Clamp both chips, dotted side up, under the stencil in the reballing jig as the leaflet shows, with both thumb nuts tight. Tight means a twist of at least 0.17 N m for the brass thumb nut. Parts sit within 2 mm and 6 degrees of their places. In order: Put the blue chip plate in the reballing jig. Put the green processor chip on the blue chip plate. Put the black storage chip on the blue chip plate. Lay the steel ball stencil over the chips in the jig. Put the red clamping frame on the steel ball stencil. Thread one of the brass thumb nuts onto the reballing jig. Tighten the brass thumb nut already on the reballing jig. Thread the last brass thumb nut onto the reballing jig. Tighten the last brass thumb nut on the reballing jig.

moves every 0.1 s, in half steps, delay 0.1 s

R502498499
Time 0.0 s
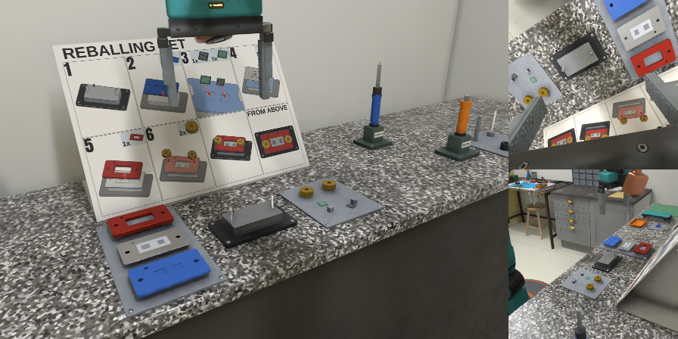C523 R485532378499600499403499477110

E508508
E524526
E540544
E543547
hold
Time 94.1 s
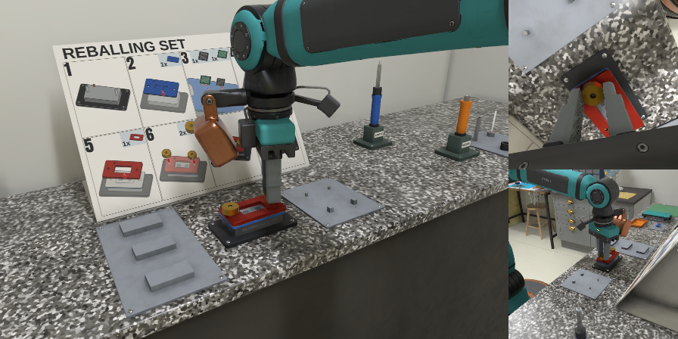C523 R502572386501600499507498400023

R502498498500628500500
R501498498500628500500
R501498497500628500500
R502498496500628500500
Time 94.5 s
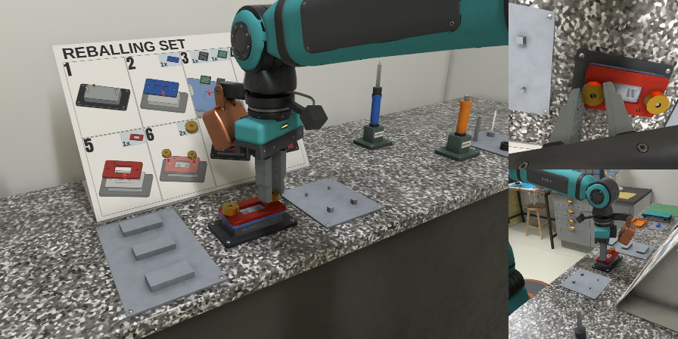C523 R502572386499600498432498426023

R501498496500628500500
R502498497500628500500
R501500496500628500500
R500500496500628500500
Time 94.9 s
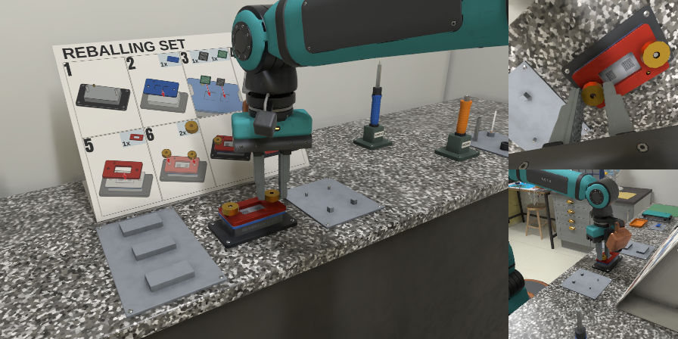C523 R502572386498600499400498498023

R502500496500628500500
R501500496500628500500
R501498497500628500500
R500498497498628501500
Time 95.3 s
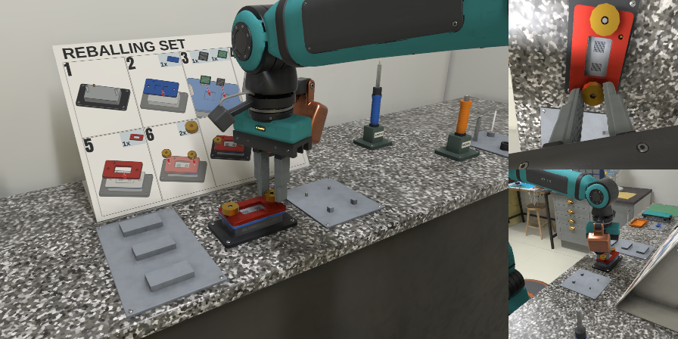C523 R502572386499600501430498571023

R500498497499628502500
R500498496499628502500
R501498496498628499500
R500498498498628500500
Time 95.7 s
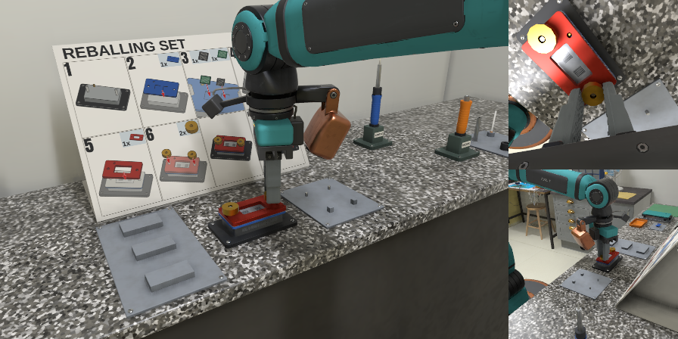C523 R502572386499600502503498600023

R500498498498620500500
R499498498500582500500
R501498497500540500500
hold
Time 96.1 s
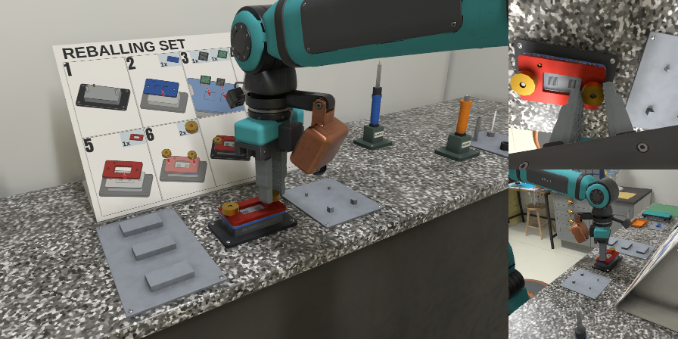C523 R502572386501600502563498578023

hold
hold
R500498497500454500514
R500498497500410500508
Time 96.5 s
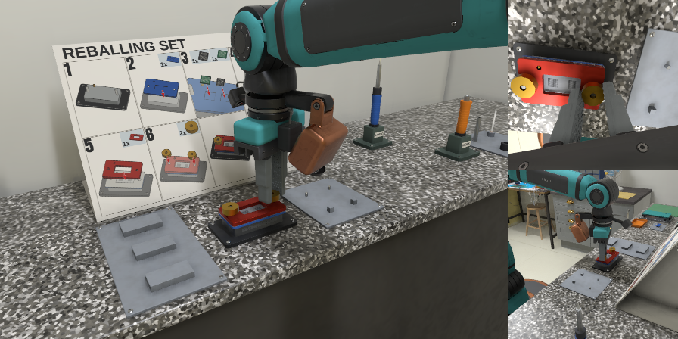C523 R502572386501600501564498577023

R500498497500376500500
R501498497500370500500
R499498498500370500500
R500500498500370500500
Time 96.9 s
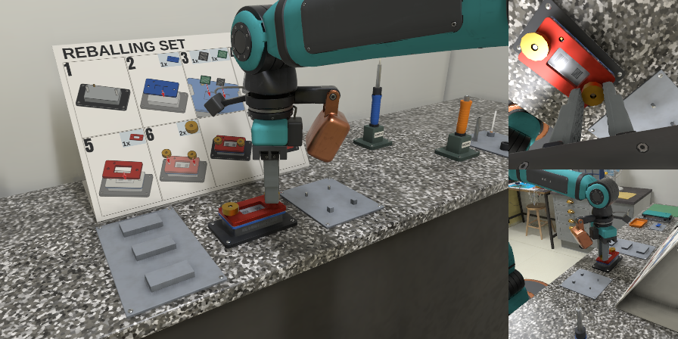C523 R502572386500600501496499600031

R500498498500370500500
R503498499500372500500
R501496498500372500500
R501498499501372501500
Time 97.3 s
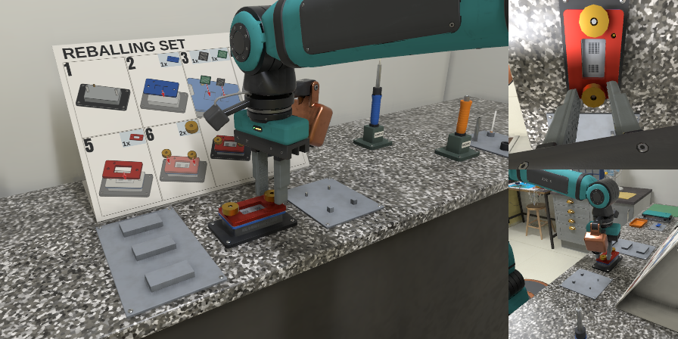C523 R502572386499600500425499566031

R502498499501372502500
R504498498501372502500
R504496499500372500500
R502496498500372500500
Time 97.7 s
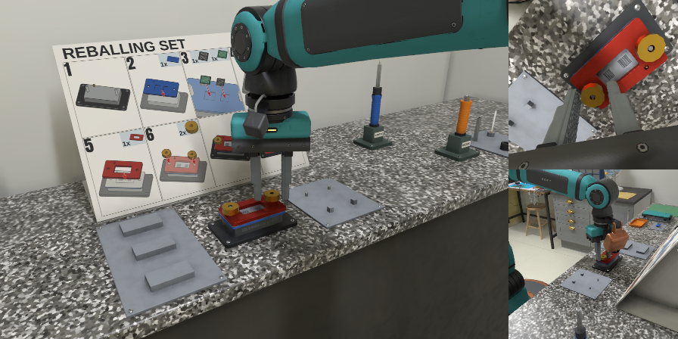C523 R502572386499600499400499491031

R502496498500372500500
R503498499500372500500
R503498499500372500500
R501498499500372500500
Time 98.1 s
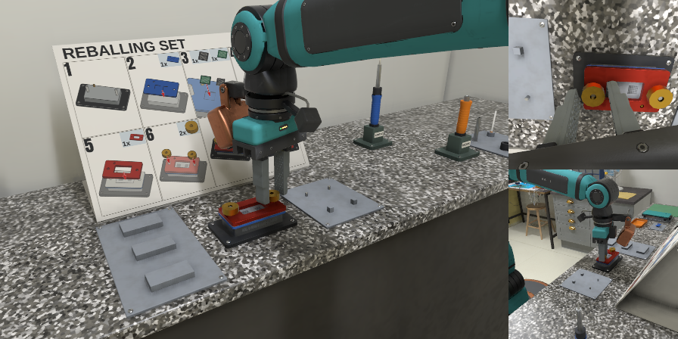C523 R502572386500600499438499422031

R501498497500372500500
R501498497500372500500
R502498498500374500500
R502496500500374500500
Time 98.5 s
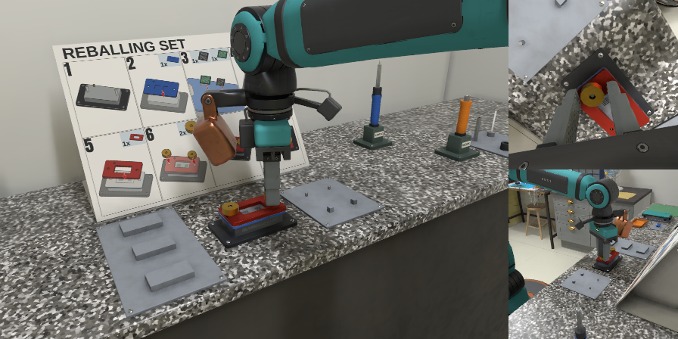C523 R502572386501600499514499401031

R502496499500372500500
R501496498500372500500
R501498498500372500500
R501498499500372500500
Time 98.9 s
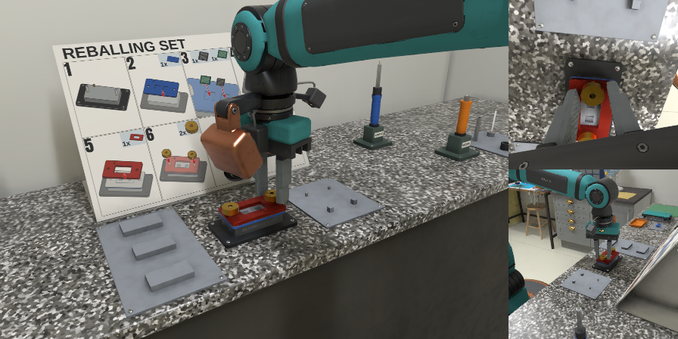C523 R502572386501600500581499441031

R502500499500372500500
R501498497500380500500
R502498498500418498500
R502498498500460498500
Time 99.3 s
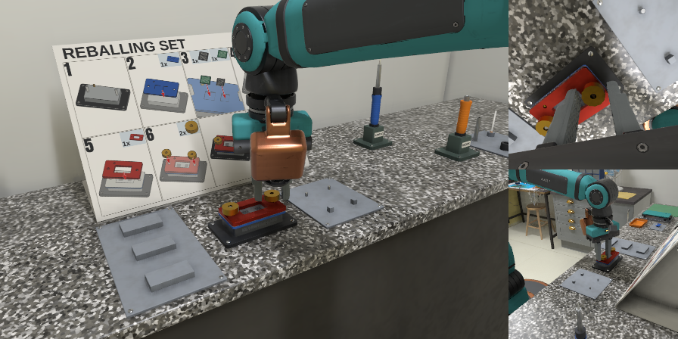C523 R502572386500600501599499515031

hold
hold
hold
R500496498500546502469
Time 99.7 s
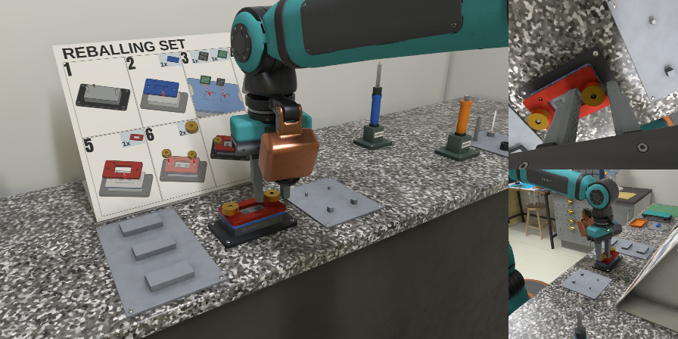C523 R502573386501600501597499524031

R500496500500590502500
R502496500500622500500
R502496500500626500500
R502496500500628500500
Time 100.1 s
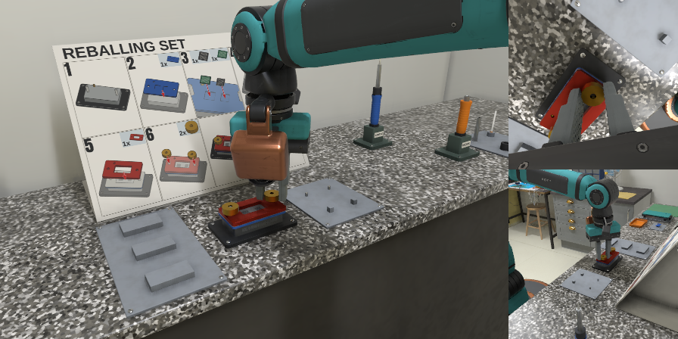C523 R502572386501600500596499471024

R502496499501630502500
R502498499500630500500
R501498499500628500500
R501498498500628500500
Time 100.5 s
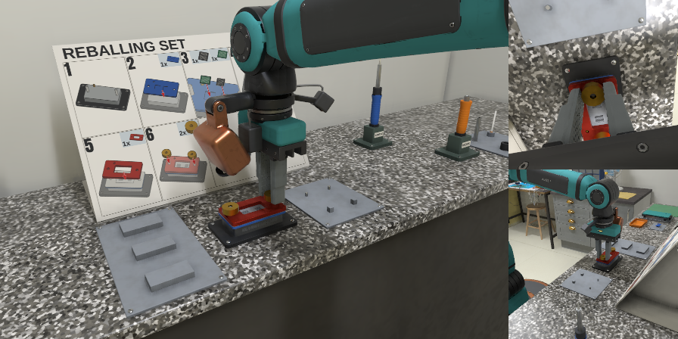C523 R502572386501600499545499411024

R503498499500628500500
R502498498500628500500
R502498498500628500500
R501498498500628500500
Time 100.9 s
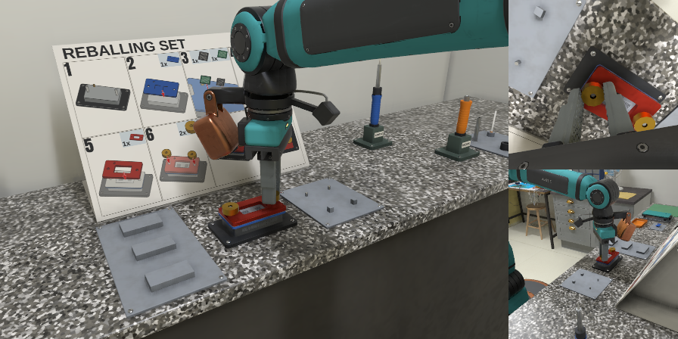C523 R502573386500600498467499406024

R503498496500628500500
R502498496500628500500
R501498496500628500500
R502498497500628500500
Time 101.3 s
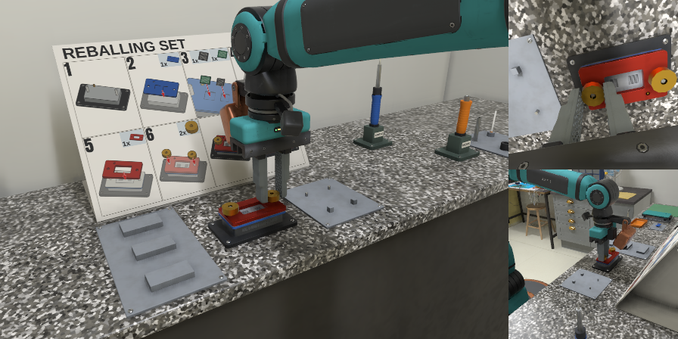C523 R502573386499600499409499459024

R501496496500628500500
R500496496500628500500
R502496496500628500500
R501496496500628500500
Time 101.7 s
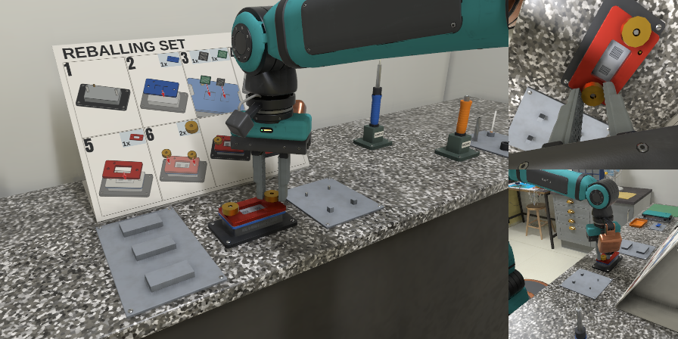C523 R502573386499600500407499538024

R500496496500628500500
R500496497500628500500
R501496496499628502500
R500496496499626502500
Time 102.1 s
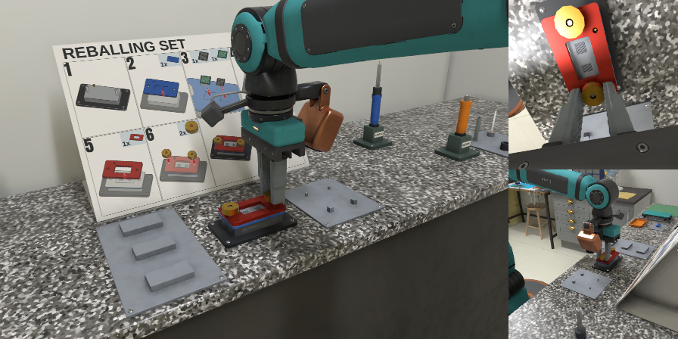C523 R502573386499600501463499593024

R499496496499626502500
R500496498500628500500
R500496498500622500500
R501496497500584500500
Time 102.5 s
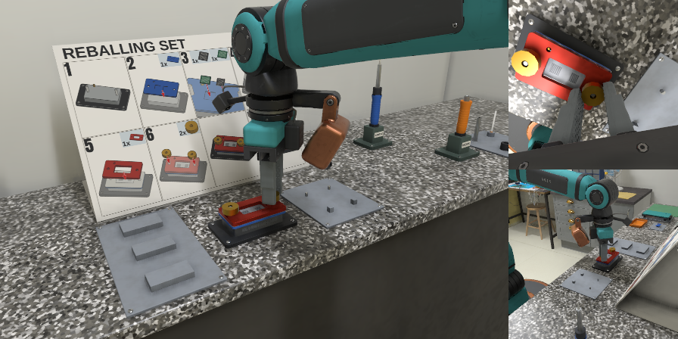C523 R502573386500600502542498591024

hold
hold
hold
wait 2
R500496497500456500515
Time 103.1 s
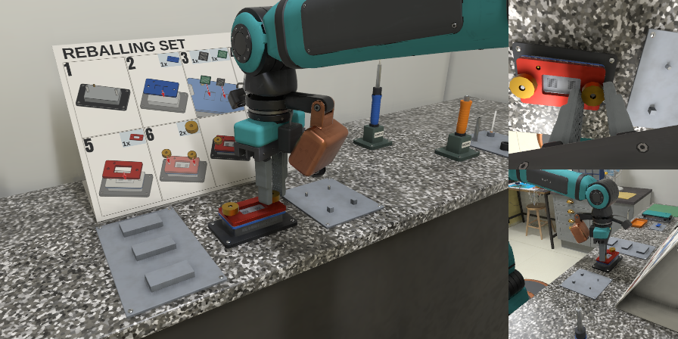C523 R502573386501600502564498577024

R500496497500412500507
R500496497500378500500
R502496499500372500500
R502498499500372500500
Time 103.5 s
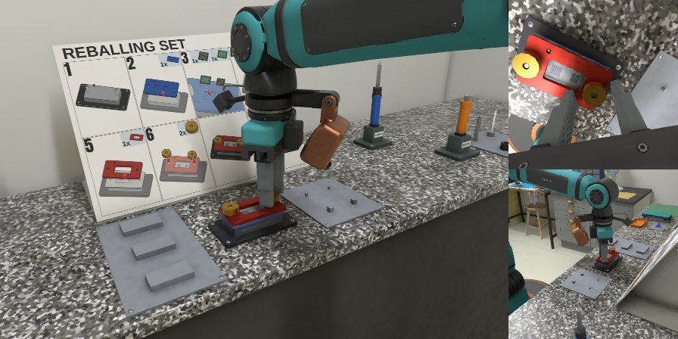C523 R502572386500600502526499597039

R502498500500372500500
R500498498500372500500
R501498498500372500500
R501498498502372501500
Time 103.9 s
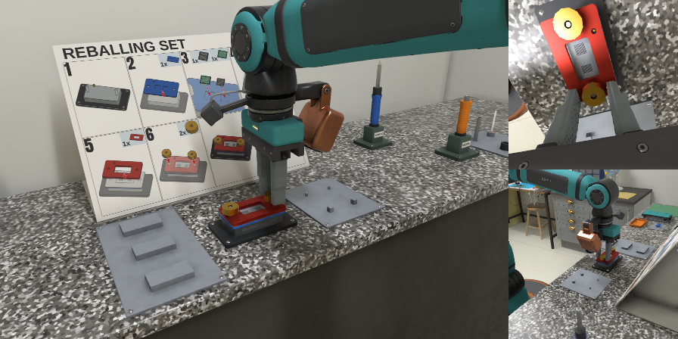C523 R502572386499600501448499585031

R501498499501372501500
R502498499501372502500
R502498499500372500500
R502498500500372500500
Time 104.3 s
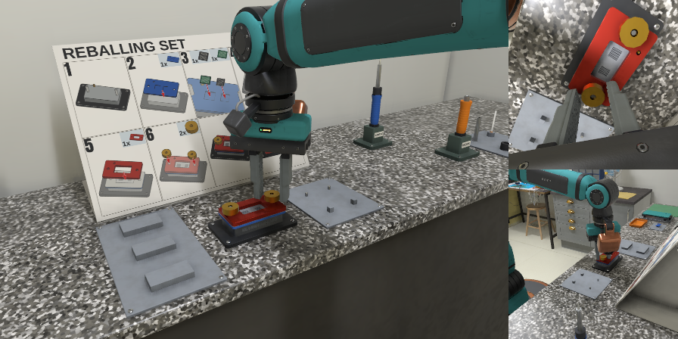C523 R502572386499600500402499521031

R502496498500372500500
R502496498500372500500
R503496499500372500500
R503498499500372500500
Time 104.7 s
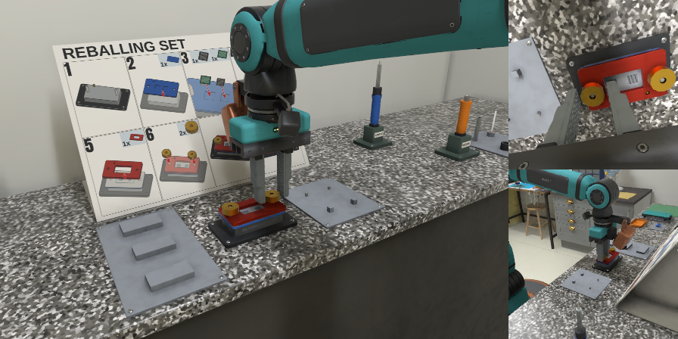C523 R502572386500600499417499444031

R501498499501372501500
R501498497501372502500
R501496497500372500500
R502496498500372500500
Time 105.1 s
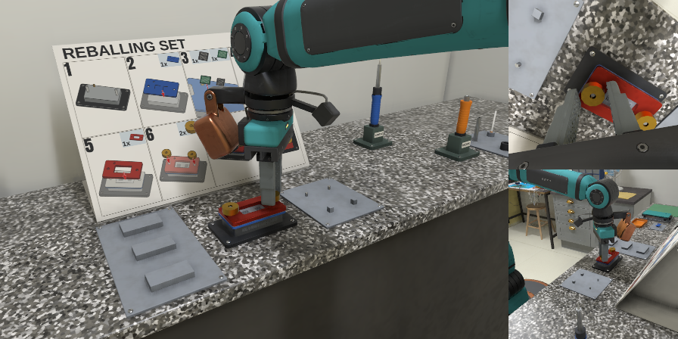C523 R502572386500600499483499401031

R502498498500372500500
R502498499500372500500
R503498499500372500500
R501498498498372499500
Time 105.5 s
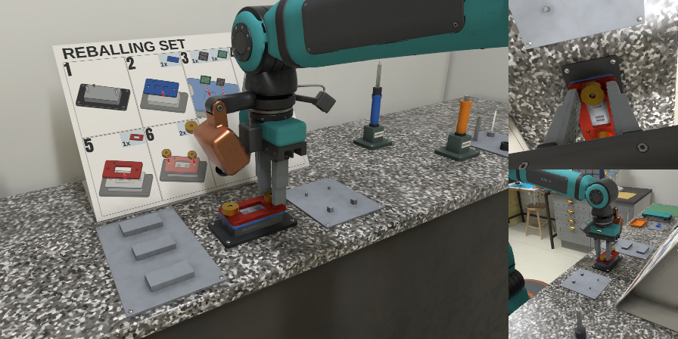C523 R502572386501600500568500426031

R501498499499372499500
R502498499500372500500
R502498499500380500500
R502498498500418500500
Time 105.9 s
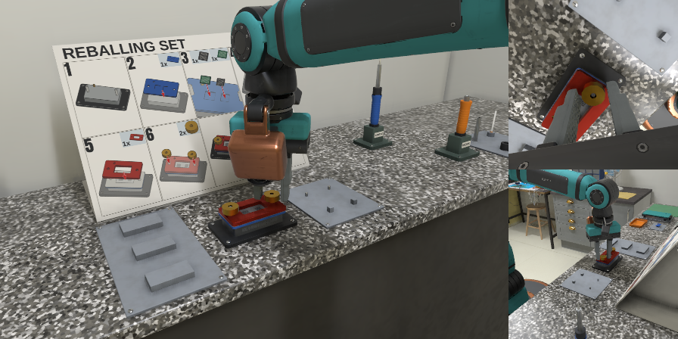C523 R502572386501600500599499488031

hold
hold
R502496499500500500500
hold
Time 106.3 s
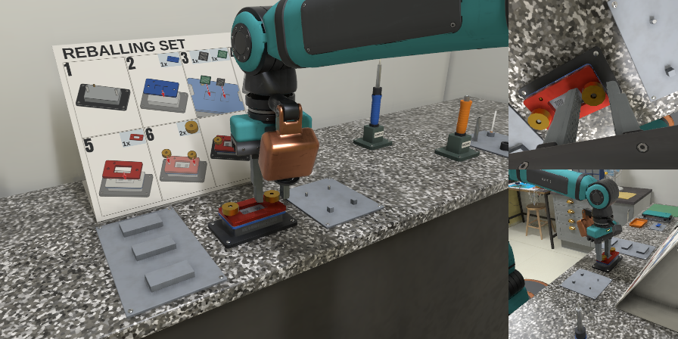C523 R502572386501600501597499524031

hold
R500498498502542500469
R500498500502586500500
R500498498500618500500
R502498498500624500500
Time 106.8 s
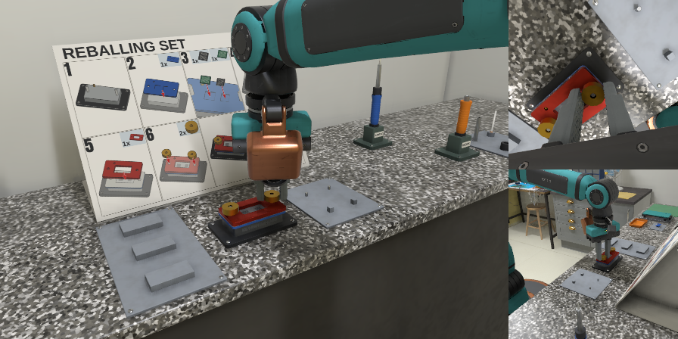C523 R502572386501600501600499492024

R502498498500624500500
R502498499500624500500
R502498499500624500500
R501498499499624501500
